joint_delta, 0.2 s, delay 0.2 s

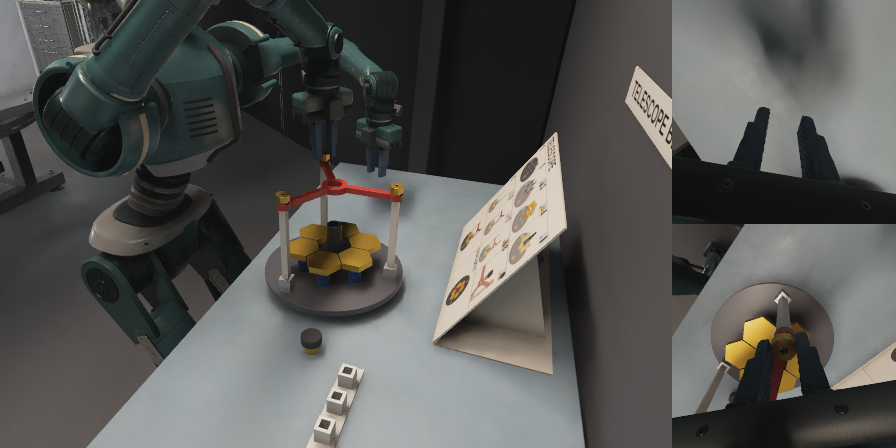R joints 138 -6 -114 103 -44 60 120, 305 87 1034, 2 -1 -100, 58 82 1, 22. L joints 98 76 -107 124 -94 81 -72, 358 318 910, 0 0 -100, 87 -50 0, 28. Torso joints 386. Base. Camera 622 -753 1382, -28 82 -50, 94 33 1

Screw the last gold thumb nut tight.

R502499499500502498508514 B500500500
